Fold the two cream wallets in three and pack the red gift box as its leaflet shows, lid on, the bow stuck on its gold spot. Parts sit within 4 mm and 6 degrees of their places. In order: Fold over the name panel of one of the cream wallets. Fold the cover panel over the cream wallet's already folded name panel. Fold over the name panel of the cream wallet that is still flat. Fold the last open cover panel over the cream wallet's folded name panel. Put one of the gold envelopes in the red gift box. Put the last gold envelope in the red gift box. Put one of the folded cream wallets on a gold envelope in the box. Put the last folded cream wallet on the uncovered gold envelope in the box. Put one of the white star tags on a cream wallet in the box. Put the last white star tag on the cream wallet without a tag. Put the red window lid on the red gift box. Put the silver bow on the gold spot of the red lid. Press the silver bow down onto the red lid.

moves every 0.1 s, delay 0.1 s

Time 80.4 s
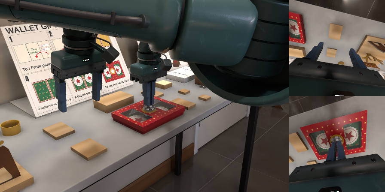C522 R506590455500600500431500428005e573516483 L464568406490599509430499429080e454501329

R502472498500500500540
R503468497500500500539
R504470496500500500540
R503478497500500500532
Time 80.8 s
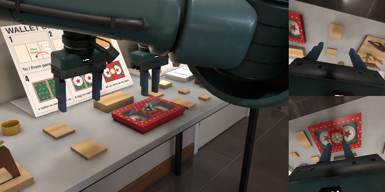C522 R507577454500600500431500428042e575508483 L464568406490599509430499429080e454501329

R502486498
R501494499
hold
hold
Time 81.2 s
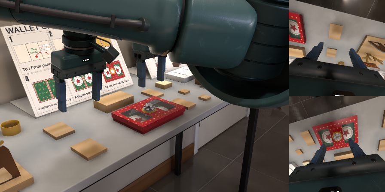C522 R507572453500600500431500428070e576507484 L464568406490599509430499429080e454501329

hold
hold
hold
hold
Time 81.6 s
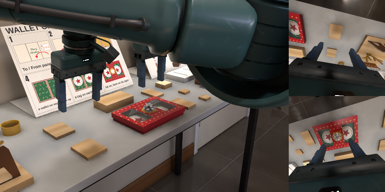C522 R507572454500600500431500428070e576507484 L464568406490599509430499429080e454501329

hold
hold
hold
hold
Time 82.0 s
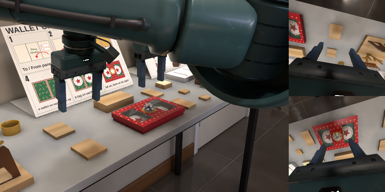C522 R507572453500600500431500428070e576507484 L464568406490599509430499429080e454501329

done
